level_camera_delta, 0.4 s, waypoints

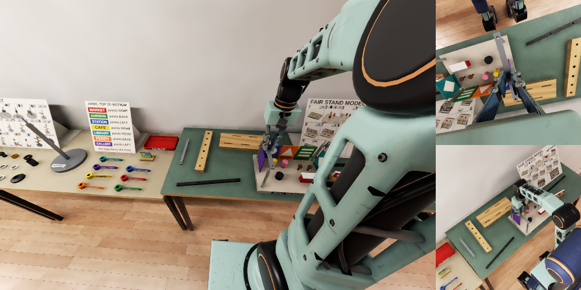R 207 420 406, 0 100 -1, -100 0 7, 13. Base. Camera 619, 0 72 70, 100 0 0

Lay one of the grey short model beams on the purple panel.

R499502503500500500487 B500500500
